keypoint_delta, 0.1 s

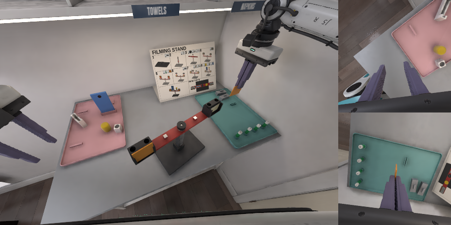R 313 290 426, 7 100 3, -42 0 91, 2. L -352 297 133, 0 100 0, 14 0 99, 45. Base. Head -3 48. Camera 1353, 0 74 67, 100 0 0

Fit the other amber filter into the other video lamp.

R480481481502500494498500502 L500500500 B500500500
